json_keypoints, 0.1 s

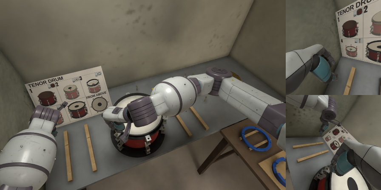R 672 45 238, 9 0 -100, 98 19 9, 0, tips 21 42 153, 24 69 155, 8 55 83. L 939 272 143, 0 0 -100, -89 -45 0, 32, tips 22 -32 153, 30 -84 155, 6 -84 154. Base. Camera 323 218 877, 47 -47 -75, -71 -70 0
{"right": {"points": [661.2, 44.7, 357.1, 662.4, 43.2, 236.7, 682.0, 47.1, 238.5], "thumb": [21.3, 42.3, 153.0], "index": [24.5, 69.0, 155.3], "middle": [8.5, 55.2, 83.2]}, "left": {"points": [939.4, 272.1, 263.3, 916.4, 260.5, 143.3, 962.5, 283.8, 143.3], "thumb": [21.5, -32.2, 152.8], "index": [30.2, -84.3, 154.9], "middle": [5.9, -84.2, 154.3]}, "base": [0.0, 0.0, 0.000]}

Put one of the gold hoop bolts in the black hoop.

{"right": {"points": [661.2, 44.6, 352.1, 662.4, 43.2, 231.7, 682.0, 47.1, 233.5], "thumb": [22.2, 46.4, 152.0], "index": [25.7, 64.5, 153.8], "middle": [8.5, 55.2, 83.3]}, "left": {"points": [939.3, 272.0, 263.0, 916.4, 260.5, 143.0, 962.2, 283.7, 143.0], "thumb": [21.7, -32.0, 152.8], "index": [29.9, -84.9, 155.0], "middle": [5.8, -84.0, 154.2]}, "base": [0.0, -0.1, 0.000]}
